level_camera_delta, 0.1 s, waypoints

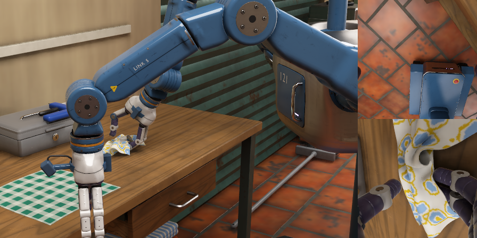R -161 533 1556, -54 81 22, 75 59 -31, 36, tips 0 -27 145, 12 26 147, -12 26 147. L -160 497 963, 0 100 0, -22 0 98, 126, tips 0 75 145, 12 -74 147, -12 -74 147. Camera 567, 0 29 96, 100 -1 0

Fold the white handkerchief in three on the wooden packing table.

R488499476500500500501t500499500i500500500m500500500 L500500500500500500500
